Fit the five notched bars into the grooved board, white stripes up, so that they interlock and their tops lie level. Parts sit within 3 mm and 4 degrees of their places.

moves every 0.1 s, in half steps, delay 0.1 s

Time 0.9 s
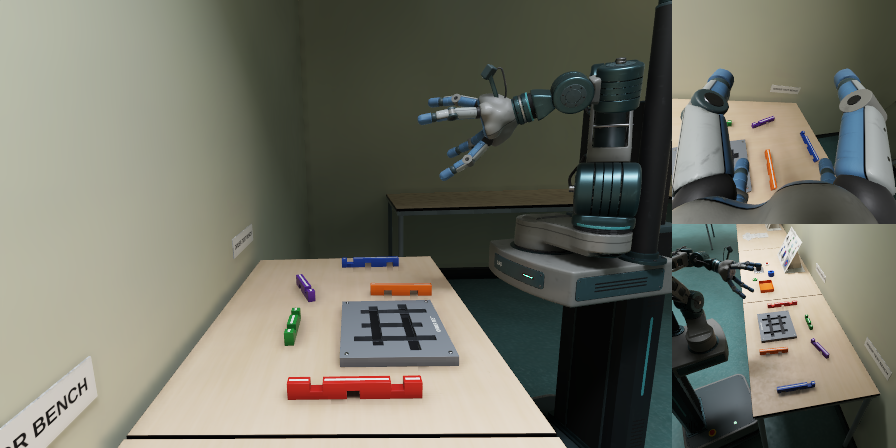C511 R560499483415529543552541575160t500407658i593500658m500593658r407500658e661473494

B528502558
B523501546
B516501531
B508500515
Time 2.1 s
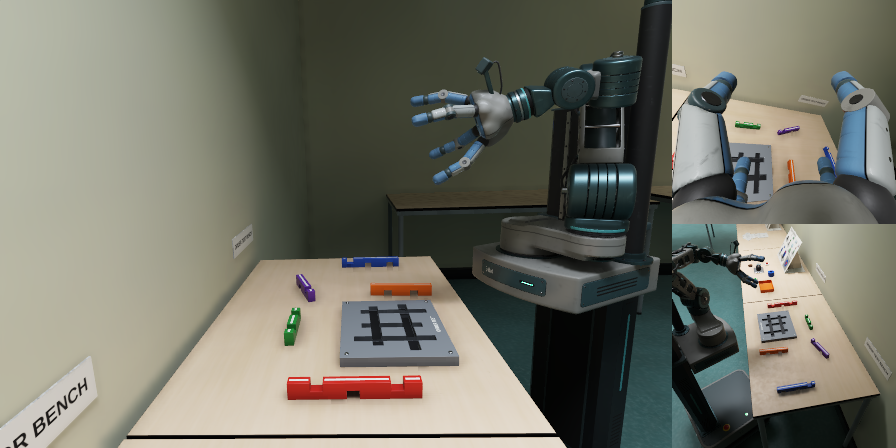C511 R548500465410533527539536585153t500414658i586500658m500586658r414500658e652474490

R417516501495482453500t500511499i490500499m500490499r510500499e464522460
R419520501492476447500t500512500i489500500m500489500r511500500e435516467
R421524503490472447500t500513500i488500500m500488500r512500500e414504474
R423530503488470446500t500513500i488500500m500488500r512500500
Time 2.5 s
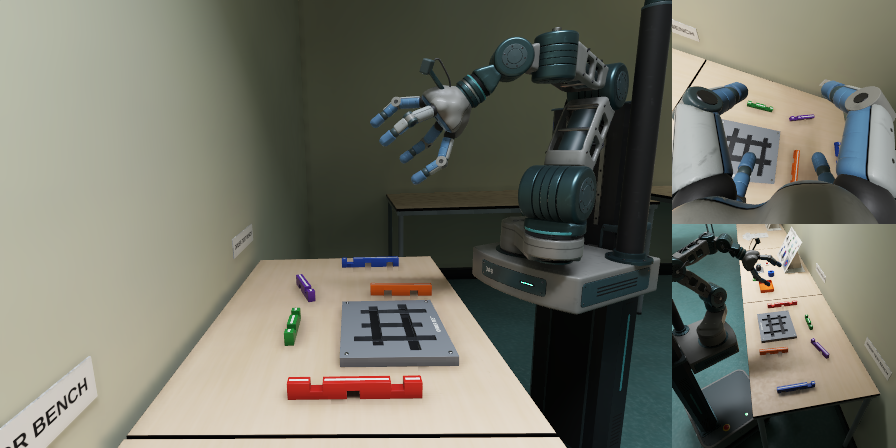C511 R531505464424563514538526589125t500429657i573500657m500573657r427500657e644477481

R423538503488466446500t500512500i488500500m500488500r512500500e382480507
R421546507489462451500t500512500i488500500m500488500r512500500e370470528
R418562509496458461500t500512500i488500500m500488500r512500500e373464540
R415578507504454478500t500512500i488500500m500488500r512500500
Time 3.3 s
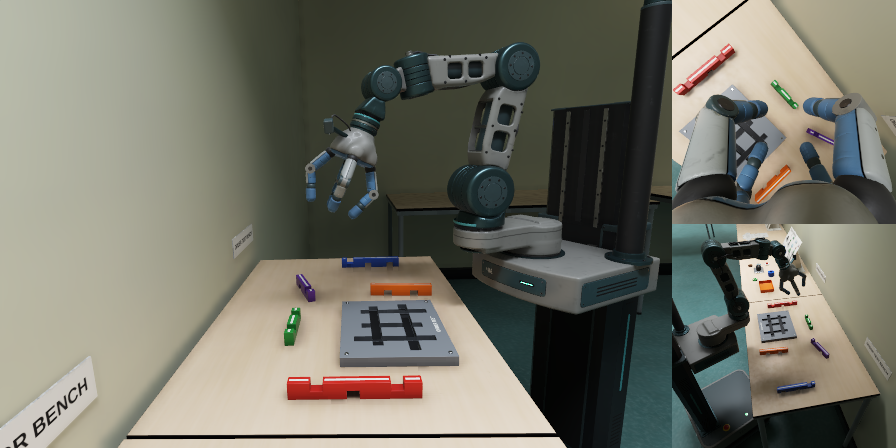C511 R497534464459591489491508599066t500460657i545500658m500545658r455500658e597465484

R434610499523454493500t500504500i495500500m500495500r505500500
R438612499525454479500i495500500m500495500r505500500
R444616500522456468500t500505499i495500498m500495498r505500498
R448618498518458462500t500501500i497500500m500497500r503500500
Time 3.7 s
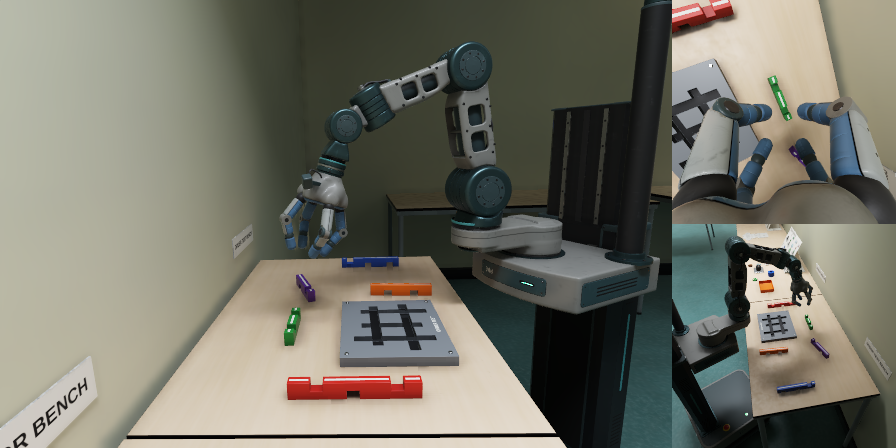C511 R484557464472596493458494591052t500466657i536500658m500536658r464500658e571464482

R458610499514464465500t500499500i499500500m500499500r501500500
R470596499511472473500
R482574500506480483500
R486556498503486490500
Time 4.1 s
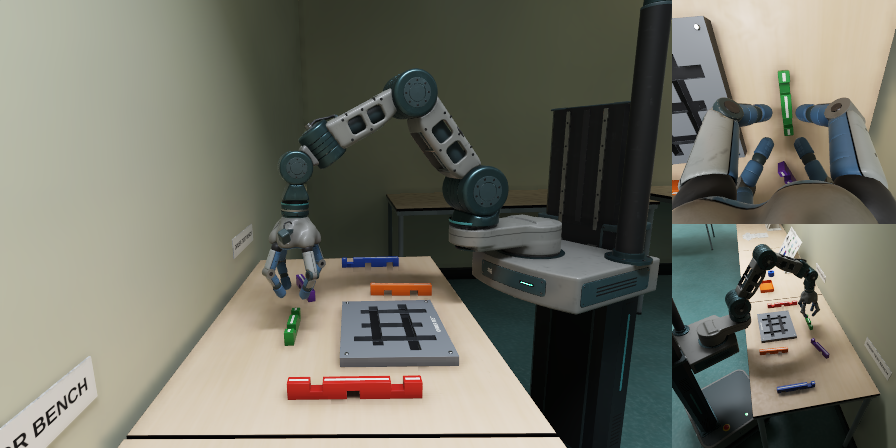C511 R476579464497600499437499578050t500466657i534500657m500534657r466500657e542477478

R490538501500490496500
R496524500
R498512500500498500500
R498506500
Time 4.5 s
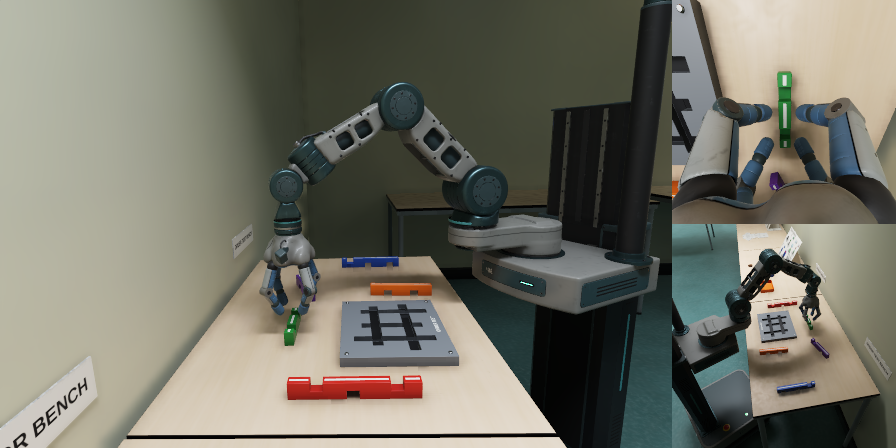C511 R475587464500600500432500574050t500465657i534500657m500534657r466500657e534483477

hold
hold
R502500500
hold
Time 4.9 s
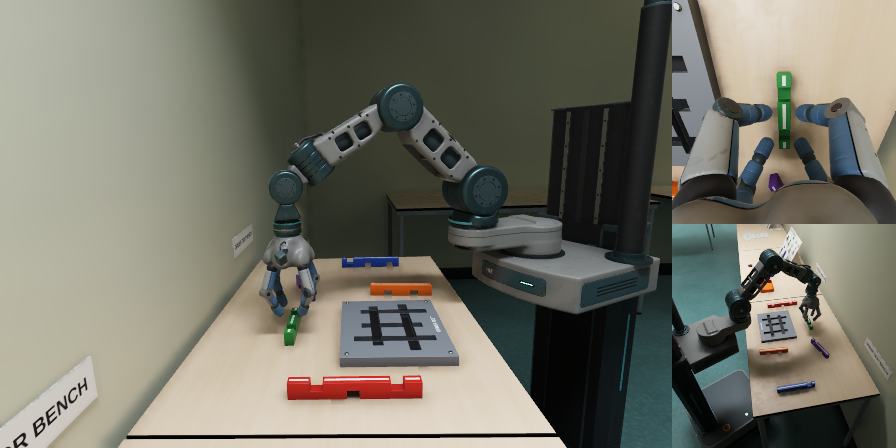C511 R474587464501600500432500573050t500465657i534500657m500534657r466500657e534484477

hold
R500510498
R499522494500498500500t500503500i497500500m500497500r503500500
R499530492t500504499i494500498m500494498r506500498
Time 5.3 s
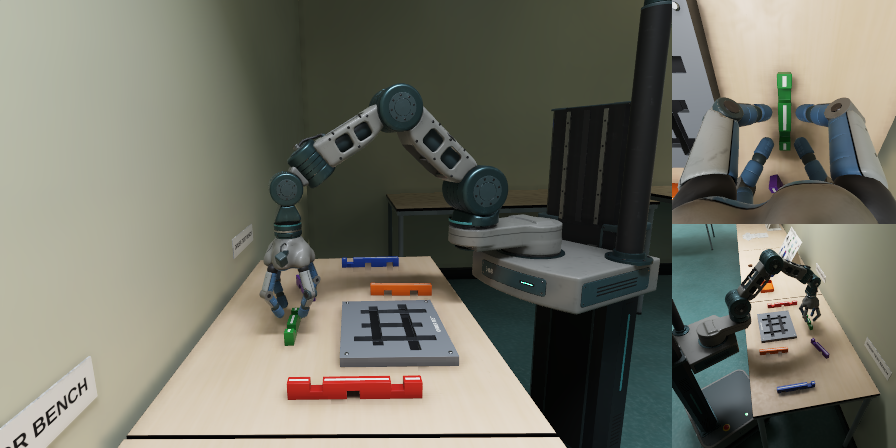C511 R475589464500600500432500573050t500465657i534500657m500534657r466500657e534484477

R501532494t500502500i498500500m500498500r502500500
R502526498t500505499i492500498m500492498r508500498
R500516500t500500501i501500501m500501501r499500501
Rt500504499i494500498m500494498r506500498
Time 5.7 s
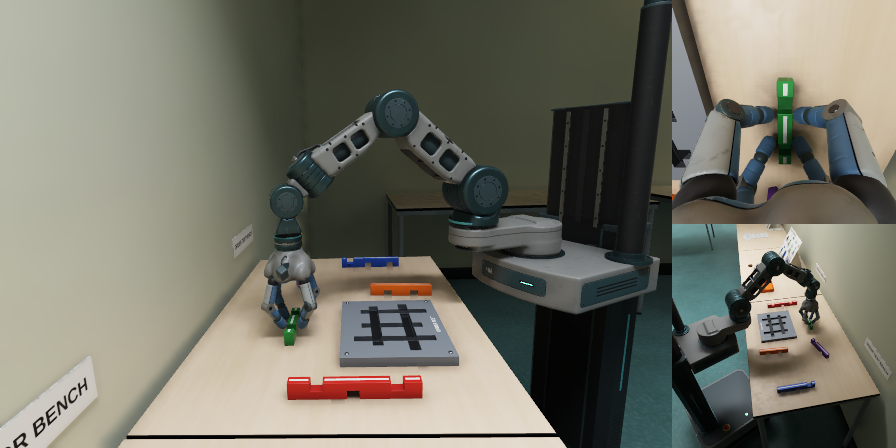C511 R475595463501600500432500573039t500470657i528500656m500528656r472500656e531487475

Rt500498500i503500501m500503501r496500501
Rt500498500i503500501m500503501r497500501
hold
Rt500502501i499500501m500499501r501500501
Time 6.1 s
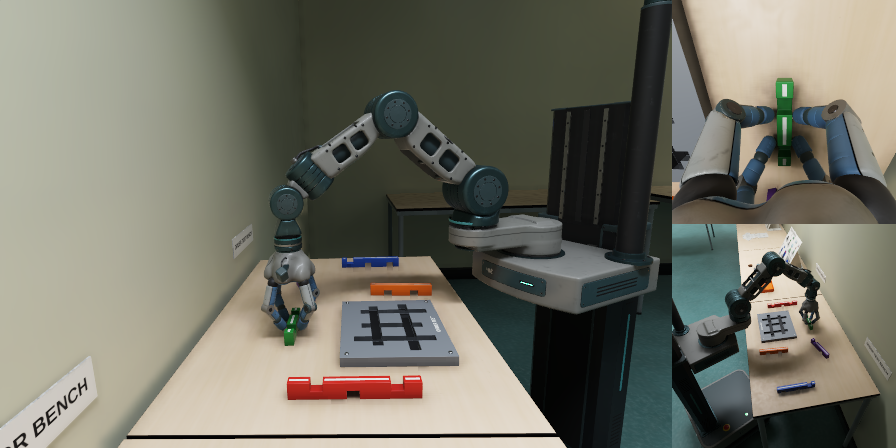C511 R475595463500600500432500573041t500469657i529500657m500529657r470500657e531487475

Rt500503501i496500501m500496501r504500501
R502502500t500504500
Rt500505500i495500500m500495500r505500500
R500500500t500505500i494500500m500494500r506500500
Rt500505500i494500500m500497500r506500500
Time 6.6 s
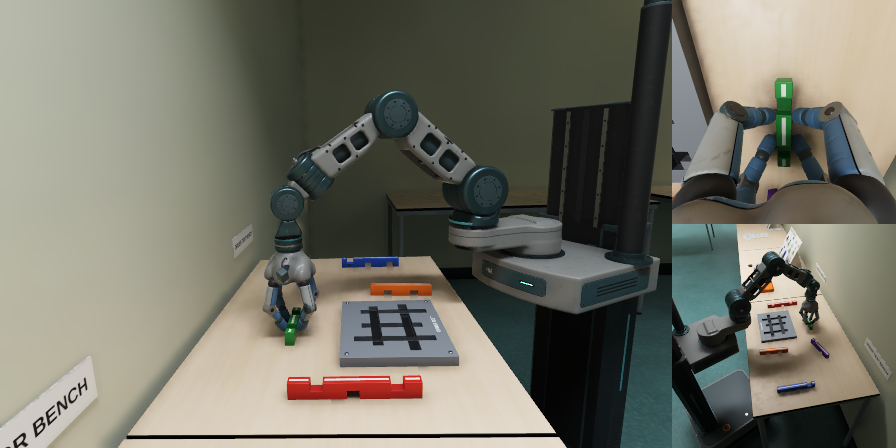C511 R475596463500600500432500573036t500472658i527500658m500527658r473500658e531487475

Rt500504498i492500497m500492497r507500497
Rt500509495i484500492m500484492r515500492
Rt500514492i476500487m500476487r523500487
hold
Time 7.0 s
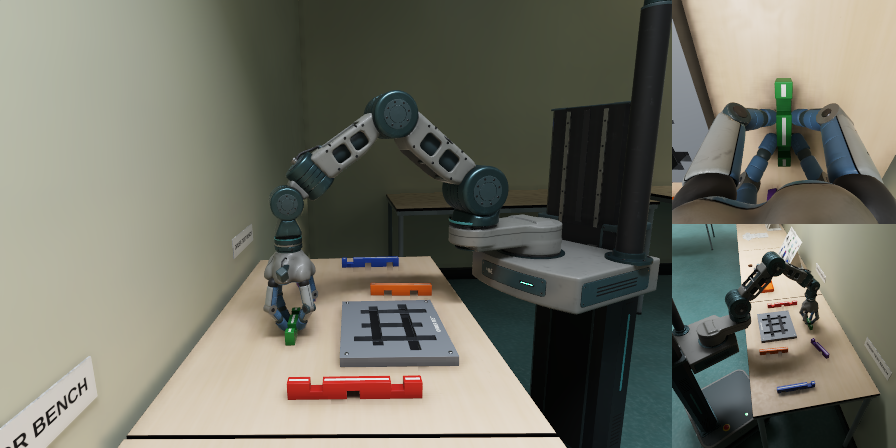C511 R475596463500600500432500573030t500475657i524500658m500525658r476500658e531487475

Rt500513494i479500489
Rr521500489
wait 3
R500486500
R500468500
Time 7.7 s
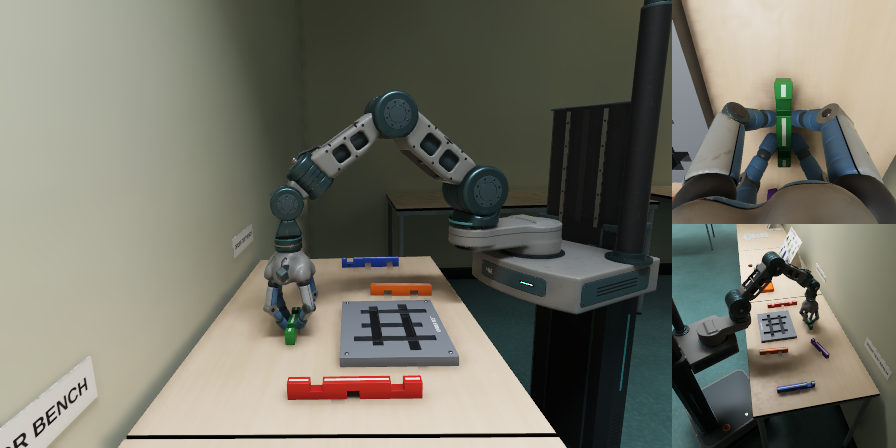C511 R475596463500600500432500573028t500476656i523500657m500523657r477500657e531487475

R506448501499492506500
R512434499498480514500
R522426498497470528500
R532424498496464540500
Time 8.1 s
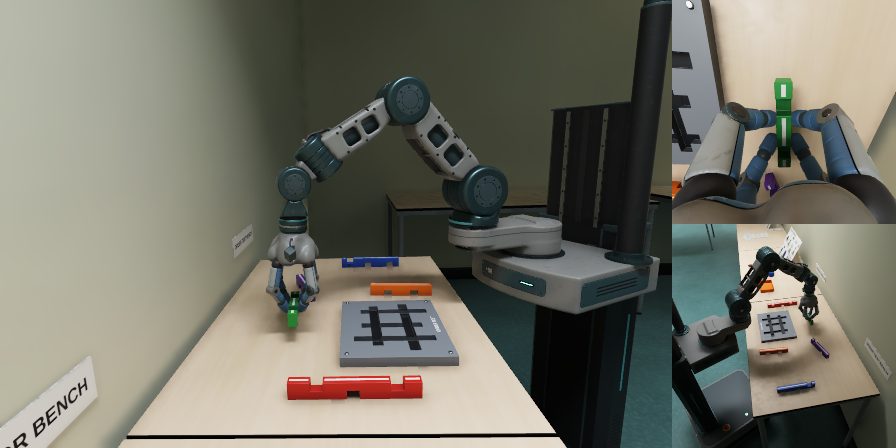C511 R476586463495600499427497568028t500476656i523500657m500523657r477500657e537481477

R547430497497458546500
R557438496501456544500
R573448494508450533500
R587456492516442522500
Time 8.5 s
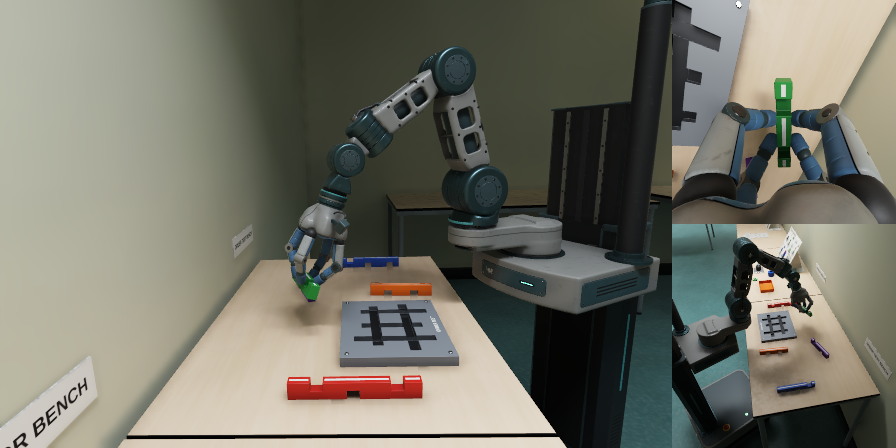C511 R486569462463592490414469540028t500476656i523500657m500523657r477500657e562466482

R576474490517452512500
R551492494512468503500
R535502494510478499500e524500517
R532502498508480499500e520500516
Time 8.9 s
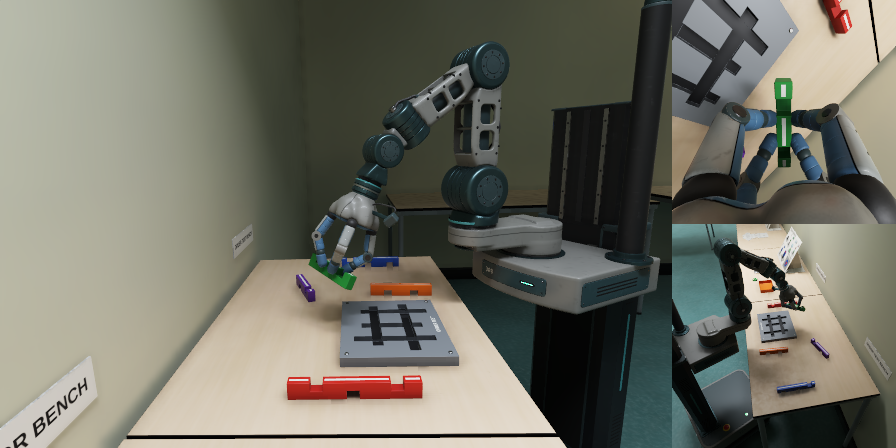C511 R499564460458590487409459508028t500476656i523500657m500523657r477500657e581463487

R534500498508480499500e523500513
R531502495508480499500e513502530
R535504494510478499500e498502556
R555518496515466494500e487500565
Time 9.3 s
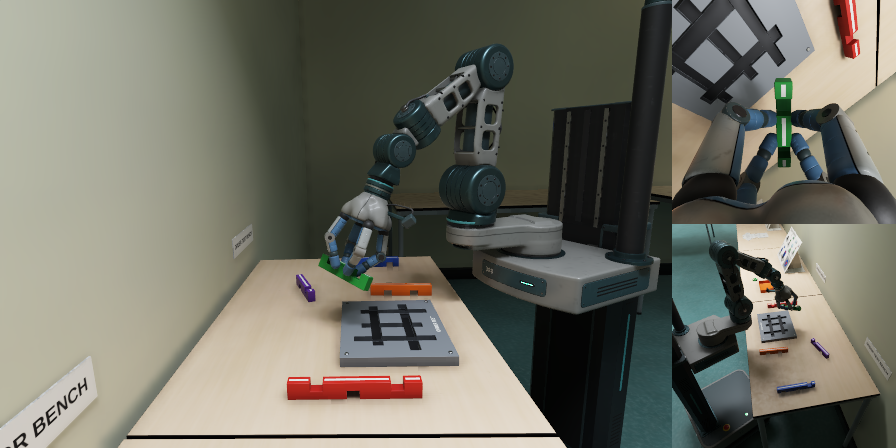C511 R506565459460591487409459492028t500476656i523500657m500523657r477500657e586463492

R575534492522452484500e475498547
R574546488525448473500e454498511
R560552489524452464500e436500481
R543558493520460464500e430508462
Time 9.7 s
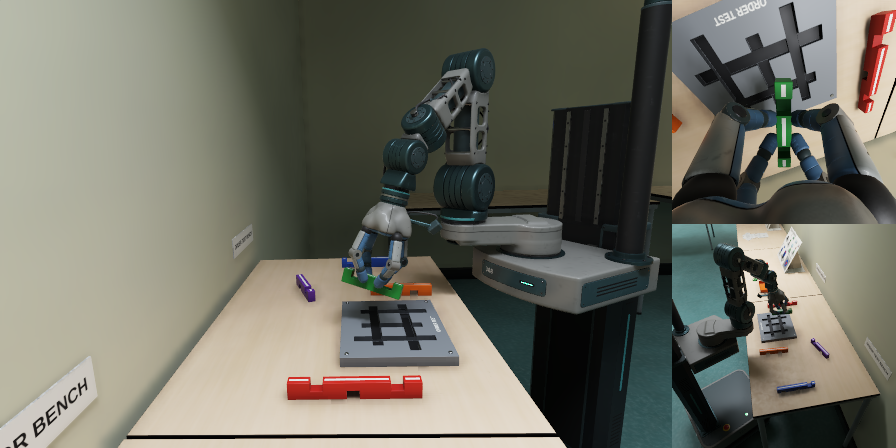C511 R521572458476597491413475457028t500476656i523500657m500523657r477500657e580463501

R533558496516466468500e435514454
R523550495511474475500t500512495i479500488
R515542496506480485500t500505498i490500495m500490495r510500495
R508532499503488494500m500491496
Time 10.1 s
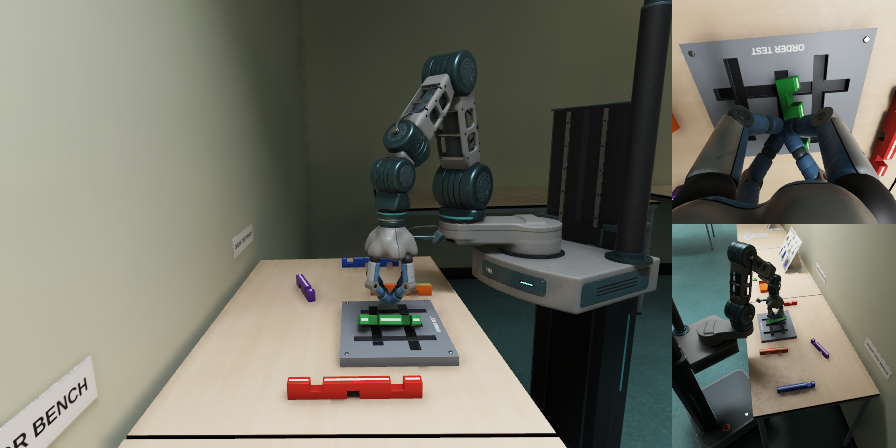C511 R528583457497600499422497437005t500487652i510500651m500511651r490500651e567466492

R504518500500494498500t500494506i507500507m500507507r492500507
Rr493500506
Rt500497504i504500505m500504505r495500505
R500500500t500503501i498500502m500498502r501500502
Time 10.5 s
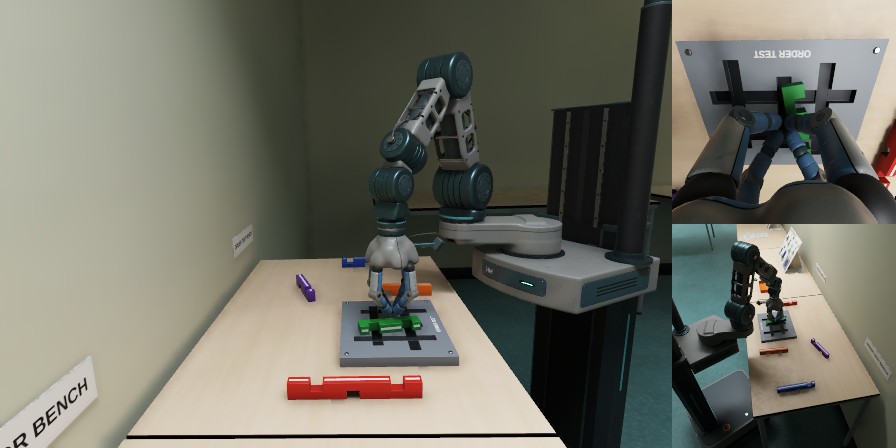C511 R529587457500600500426500433013t500482657i514500656m500515656r486500655e563467489

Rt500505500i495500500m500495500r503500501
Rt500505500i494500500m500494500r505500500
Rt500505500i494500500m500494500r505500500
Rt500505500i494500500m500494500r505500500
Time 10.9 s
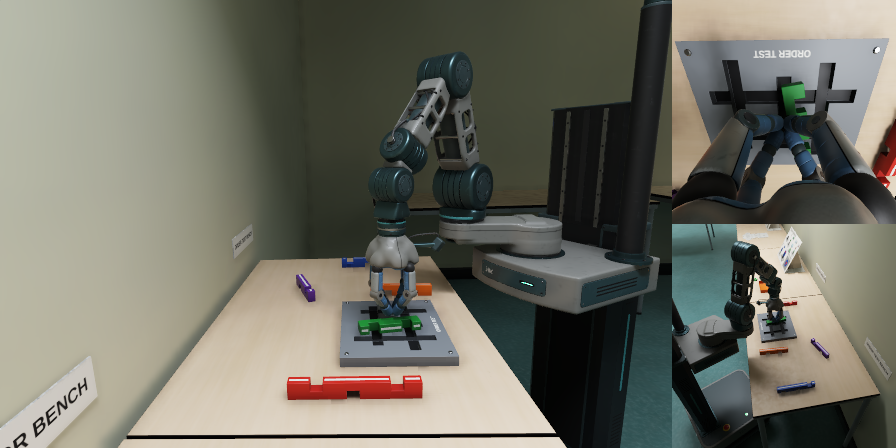C511 R529587457500600500426500433006t500487658i512500658m500512658r487500658e563467489

R500498500t500497500i504500499m500503499r496500500
R498490500500498502500t500486499i517500498m500517498r484500499
R496478498498494504500t500475499i524500498m500530499r477500498
R487468490494488513500i526500499m500526499r475500499
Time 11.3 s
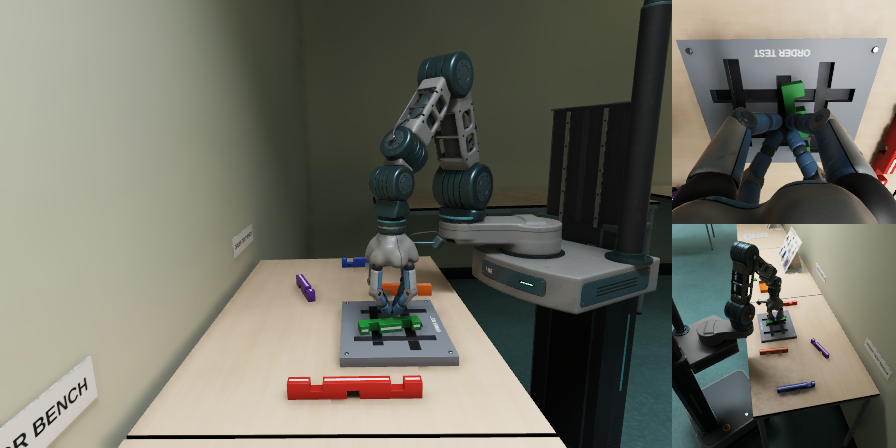C511 R529587457499600500426499432013t500483658i515500658m500516658r484500658e564467489

R476466483492484521500t500484500
R466482476496482514500
R459500473504484500500
R468510480507488489500
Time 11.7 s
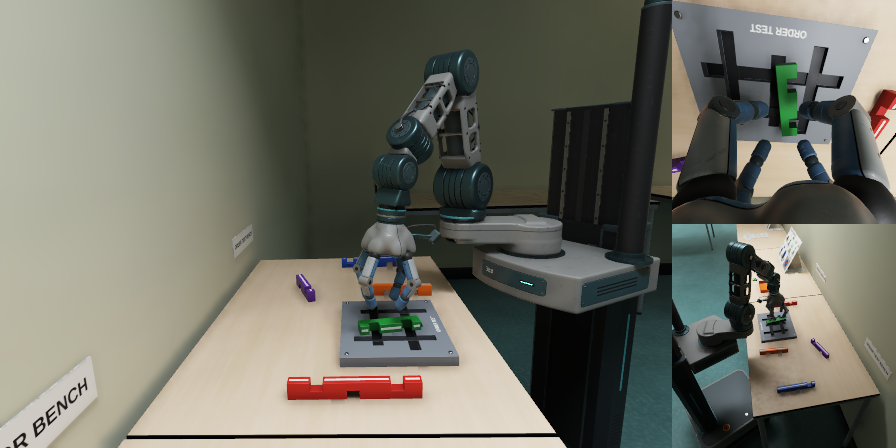C511 R524581454489599495435489425062t500460658i540500657m500541657r460500657e568465492

R483510490506494487500
R492508497505498489500
R496506498505498492500
R498504496
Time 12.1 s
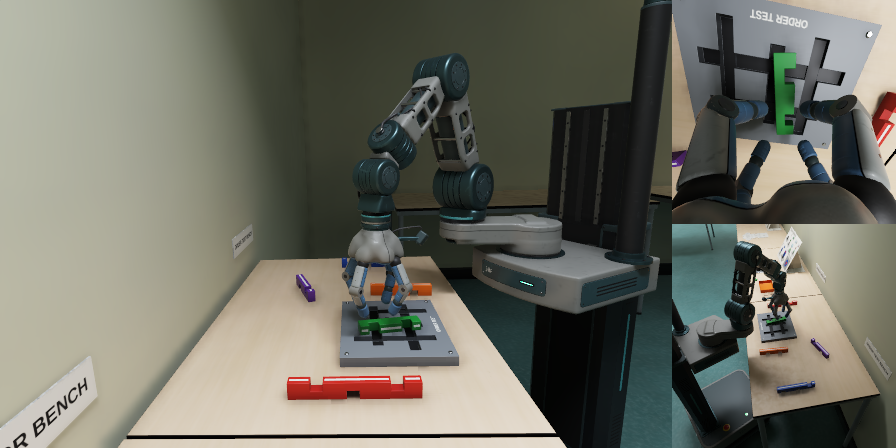C511 R519583451498600500438498421064t500458658i541500657m500542657r459500657e561468486

R500504500
R500502500
hold
hold
R500512500
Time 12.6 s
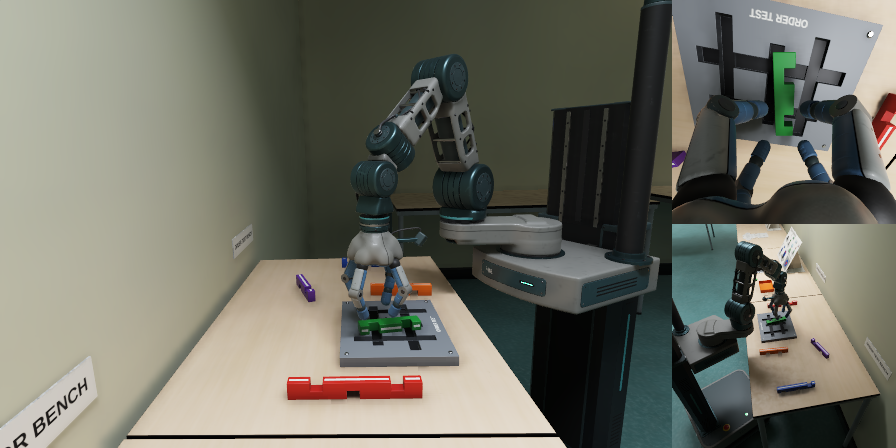C511 R519584451499600501439500421064t500458658i541500657m500542657r459500657e559469485

R500526500498500498500
R500536500
R498536502
R500530500
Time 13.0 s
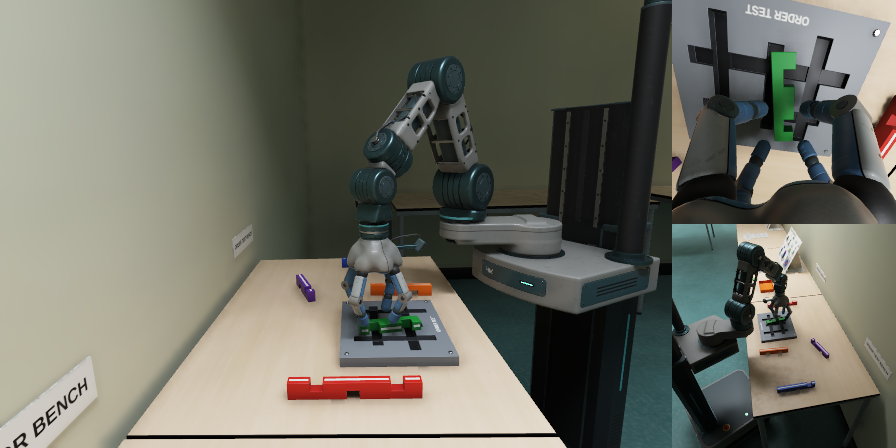C511 R519587451500600500439500421064t500458658i541500657m500542657r459500657e557471483

R500520500
R500510500
hold
hold
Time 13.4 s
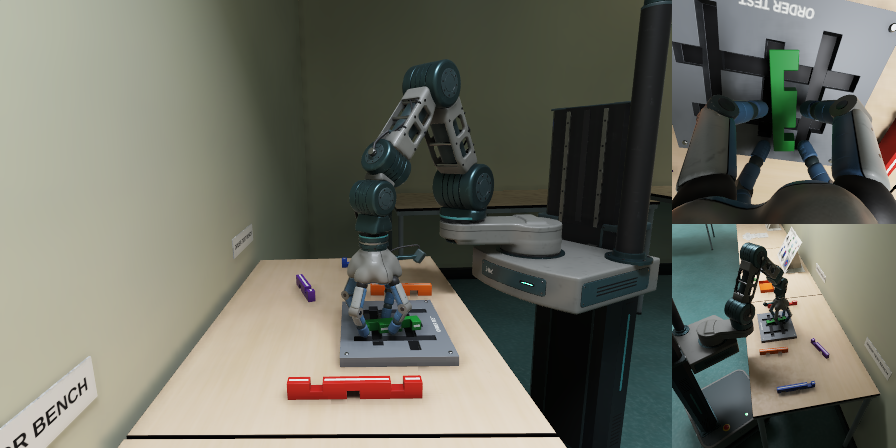C511 R519593451500600500439500421064t500458658i541500657m500542657r459500657e554472481

Rt500506500i495500500m500495500r504500500
hold
Rt500506500r504500500
Rt500506499i495500500m500495500r504500500
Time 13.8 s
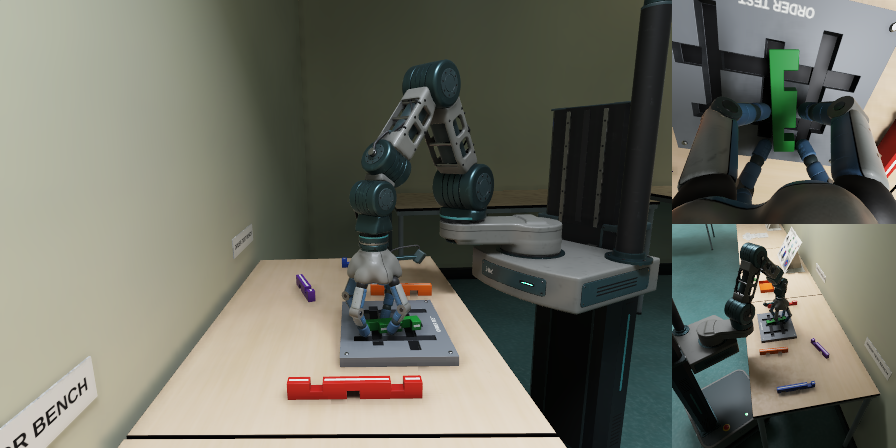C511 R519593451500600500439500421055t500464658i538500657m500538657r462500657e554472481

Rt500506499i495500500r504500500
Rt500505500m500496500r504500500
Rt500499500i501500500m500495500r504500500
Ri501500500m500499500r504500500
Rm500501500r501500500
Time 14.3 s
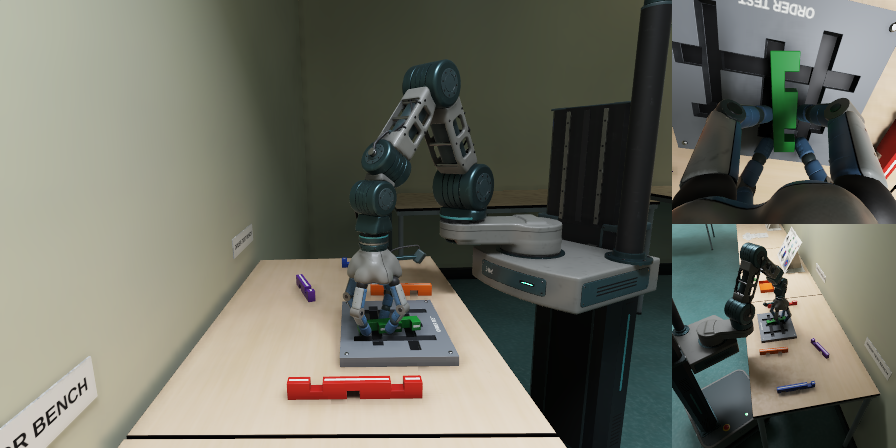C511 R519593451500600500439500421046t500468658i534500658m500534658r466500657e554472481

Rt500507498i490500497m500492497r507500497
Rt500513496i482500494m500482494r516500494
Rt500517494i476500490m500476490r522500490
Rt500515494
Rm500479491
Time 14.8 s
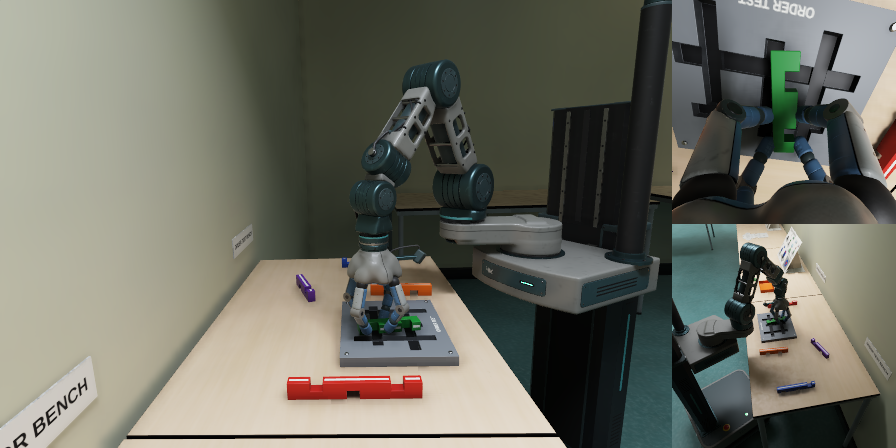C511 R519593451500600500439500421041t500470657i532500657m500530657r470500656e554472481

R500500500r519500492
hold
hold
hold
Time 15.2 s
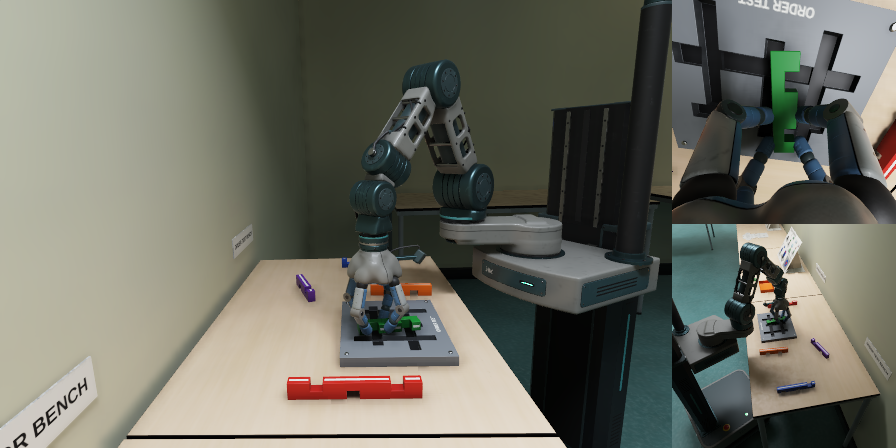C511 R519593451500600500439500421041t500471656i531500657m500530657r470500656e554472481

R500482500
R500462502498500502500
R499438508495502508500
R494422515494504513500
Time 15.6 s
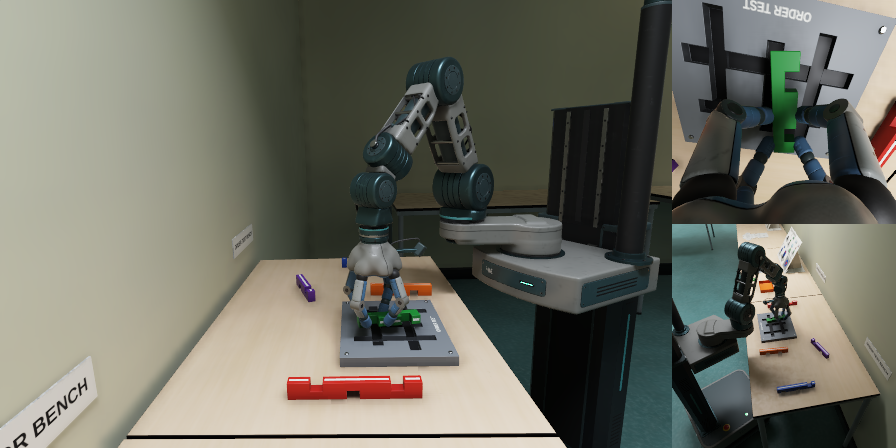C511 R519588451499600499439498421041t500471656i531500657m500531657r470500656e556471483

R488410535491504529500
R478410554485506543500
R469426575487508547500
R460450590493508542500e562496595
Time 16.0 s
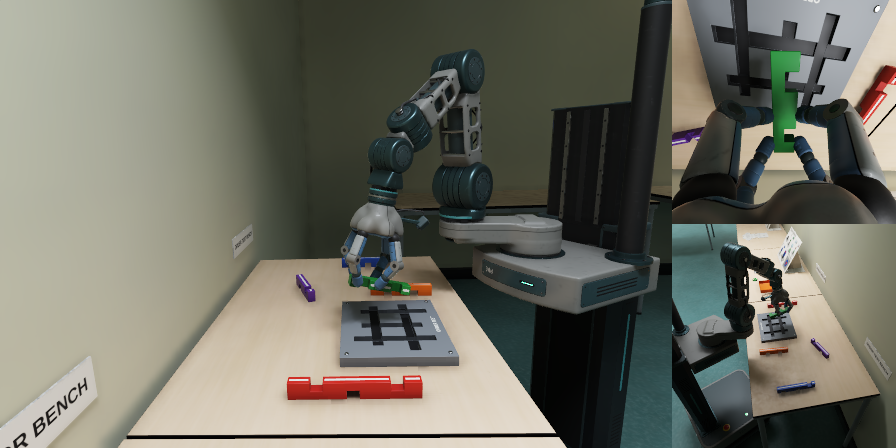C511 R515569459475596490439476424041t500471656i531500657m500531657r470500656e574464499

R453482597501510526500e520500571
R450508601503510508500e492502539
R453538593493506487500
R456560584481502472500
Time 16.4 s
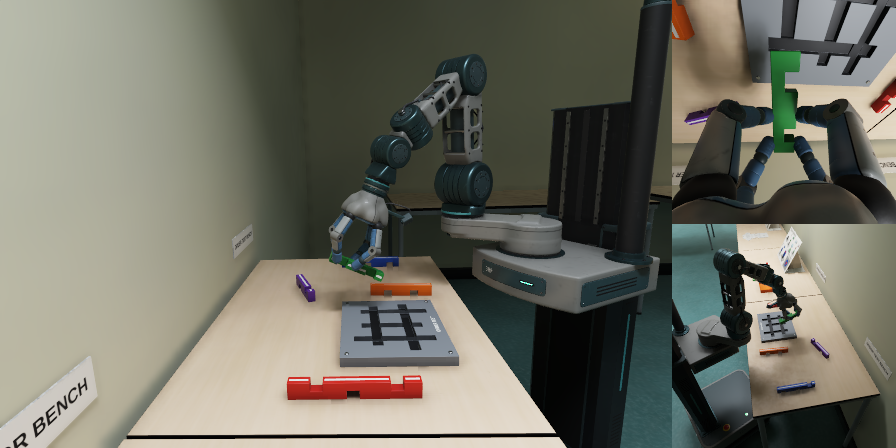C511 R504567480461591492438467429041t500471656i531500657m500531657r470500656e580463514

R462572572470500462500
R470574555464498458500
R480566536468496460500
R487556525476496467500
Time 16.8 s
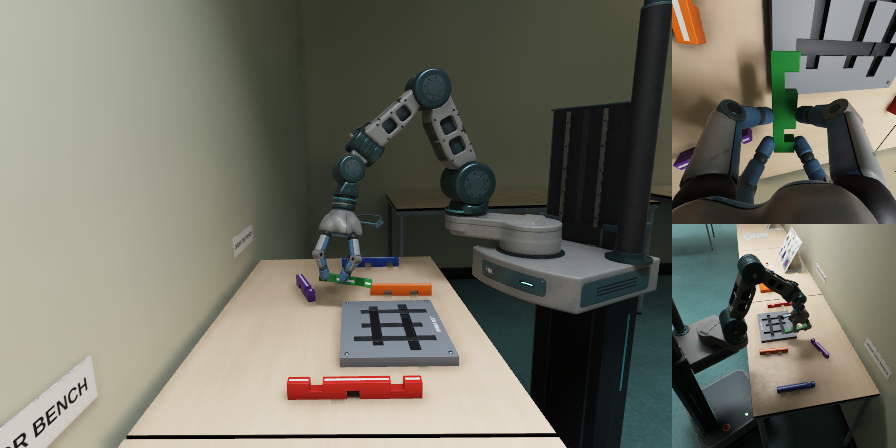C511 R498582493487595472430472435041t500471656i531500657m500531657r470500656e561470520

R492550515482498482500
R495544509489500495500
R499532506494502499500
R500520504
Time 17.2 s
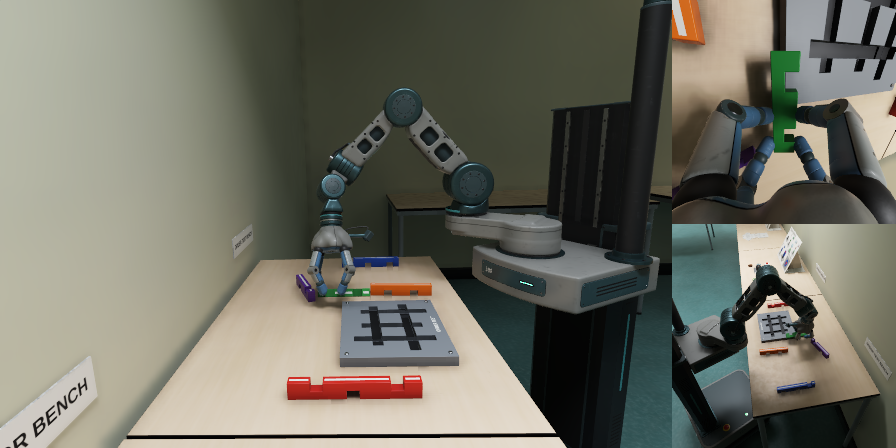C511 R497592496499592462427473437041t500471656i531500657m500531657r470500656e546480527

R500510502
R500504502
hold
hold
R500500498t500511496i484500494m499484493r514500495
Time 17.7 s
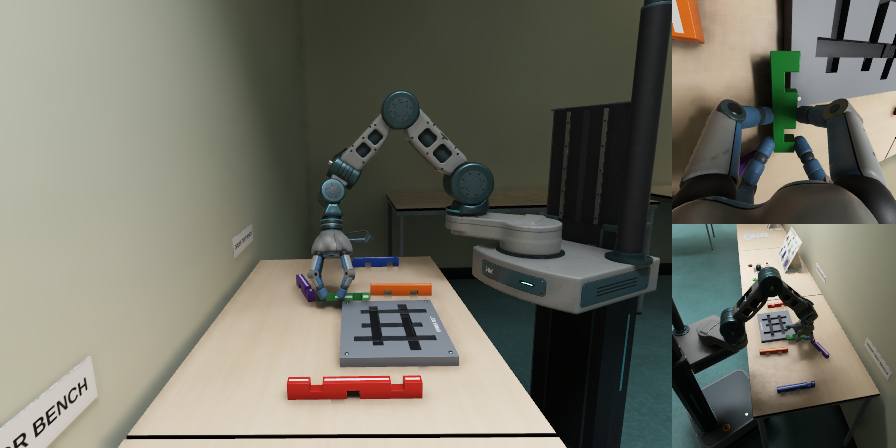C511 R496594496498592461427472438041t500471656i531500657m500531657r470500656e544481528

Rt500504499i494500498m500494498r505500499
Rt500499500i501500500m500501500r499500500
Rt500498500i502500500m500502500r498500500
hold
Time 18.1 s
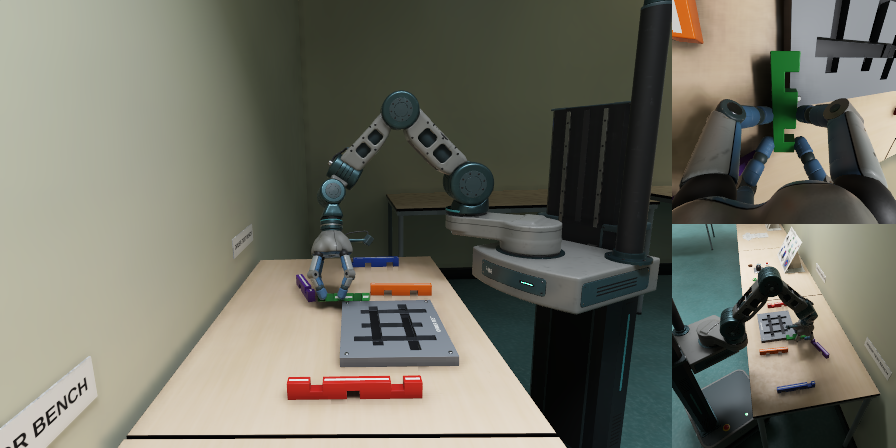C511 R496594496498592461427472438043t500470657i532500657m500532657r469500657e544481527

hold
Rt500498500i502500500m500502500r498500500
R500498500t500497500i503500500
Rm500502499r498500499
Ri500500499
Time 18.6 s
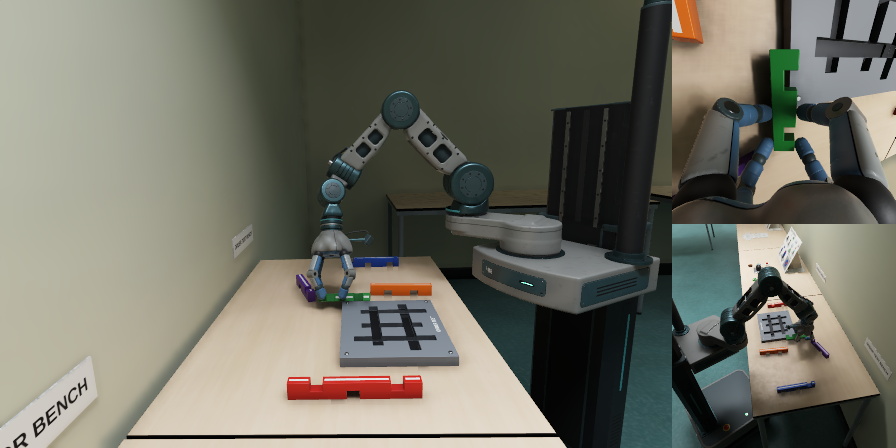C511 R496594496498592461427472438050t500466657i536500657m500535657r466500657e544481527

Rt500497500i502500500m500503500r497500500
Rt500496500m500504501r497500501
Ri503500501r497500501
Rr497500501
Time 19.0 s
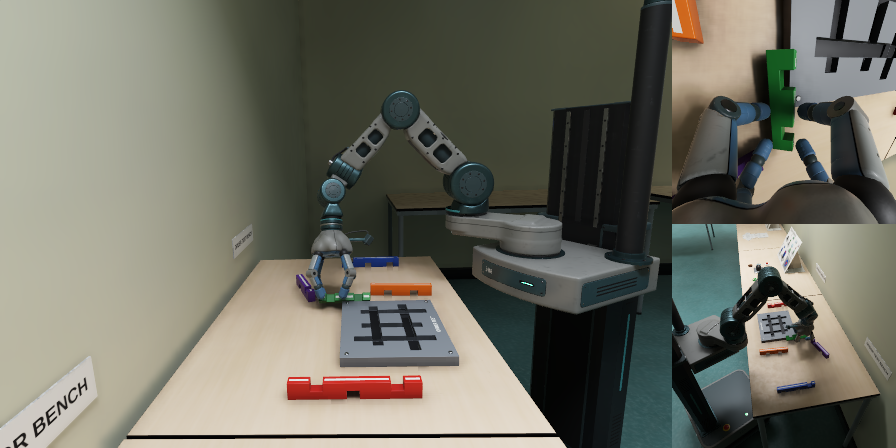C511 R496594496498592461427472438057t500462657i538500657m500538657r463500657e544481527

Rt500496500i504500500m500504500r495500500
Rr496500500
hold
hold
R500498500t500498500i503500500m500503500r497500500
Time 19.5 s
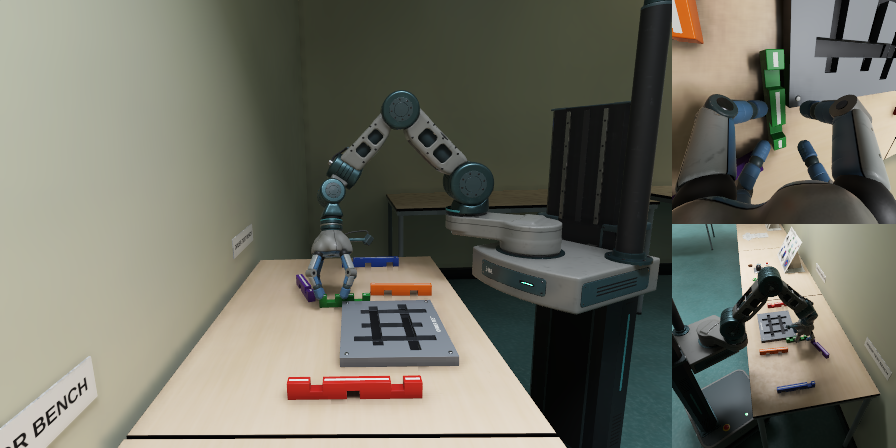C511 R496594496498592461427473438065t500458657i541500657m500542657r459500657e544481527

hold
Rt500496500i505500500m500504500r495500500
Rm500503500
hold
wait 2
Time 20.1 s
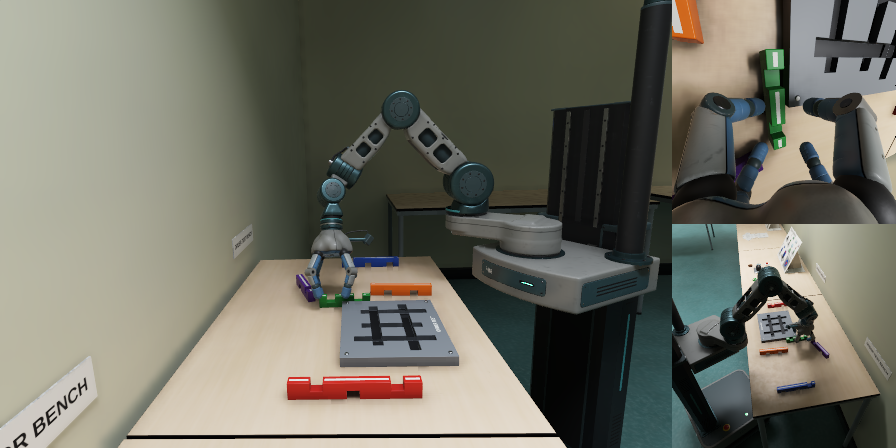C511 R496594496498592461427473438074t500453657i547500657m500547657r453500657e544481527

hold
R500496502
R501482508
R500470514502500500500
R501462512512500499500
R499460508524500499500
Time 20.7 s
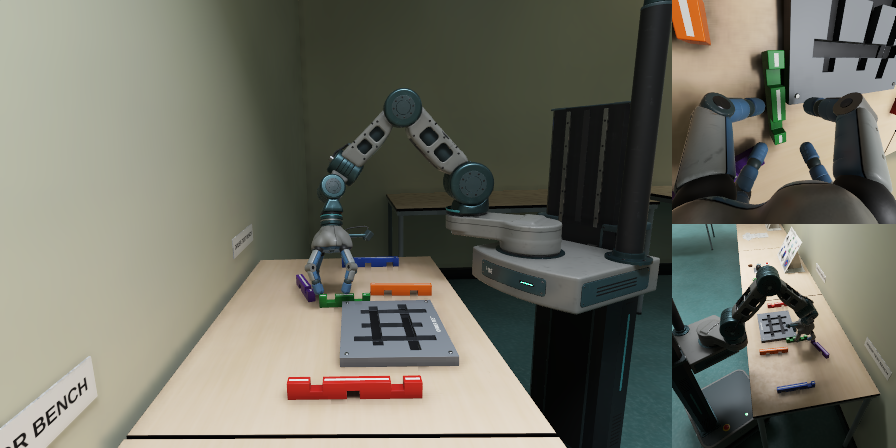C511 R496590498498592462427473437074t500453657i547500657m500547657r453500657e547479528

R500458502532500498500
R500460504534500498500
R500462504532500498500
R500464502528500499500
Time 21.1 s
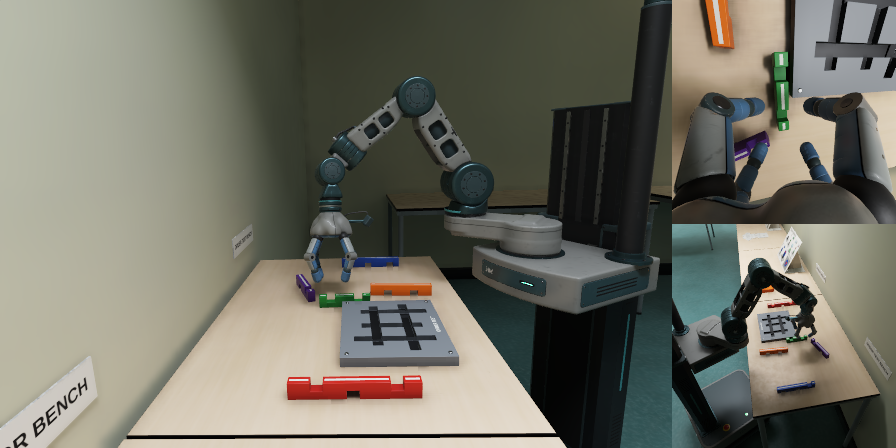C511 R496582500499598481427487433074t500453657i547500657m500547657r453500657e553473521

R500470500524498499500
R500478502518500498500
R500488500510500499500
hold
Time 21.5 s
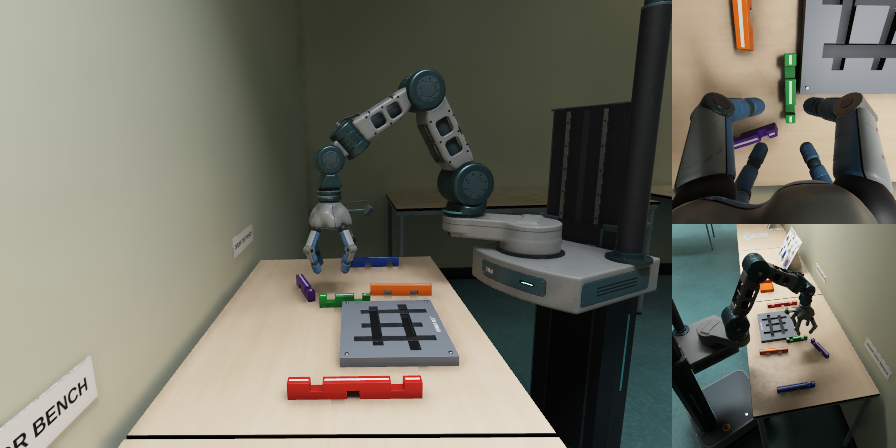C511 R497575501500600498427498432074t500453657i547500657m500547657r453500657e556471515

hold
hold
R500494500501500506500t500505500i494500500m500494500r505500500
R500488496502500516500t500511500i488500500m500488500r511500500
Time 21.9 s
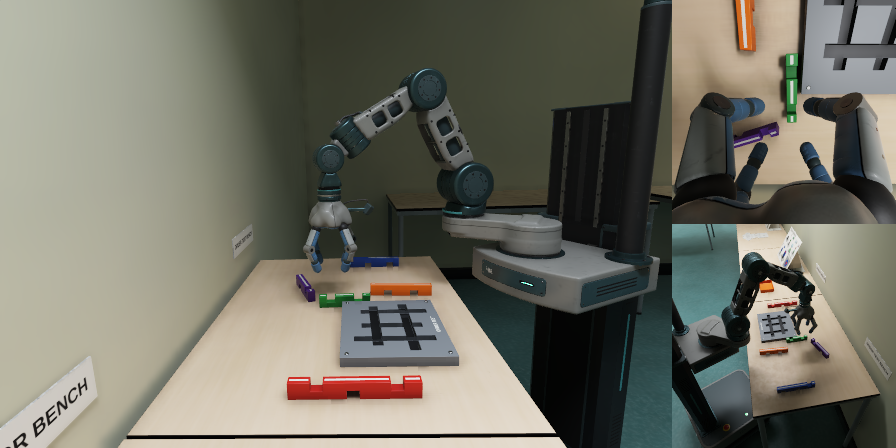C511 R497575501500600499427500432074t500453657i547500657m500547657r453500657e556471514

R501490492501500528500t500511500i488500500m500488500r511500500
R501500488500498534500t500511500i488500500m500488500r511500500
R499518488501498526500t500504500i495500500m500495500r505500500
R497532488501498510500t500504500i495500500m500496500r504500500
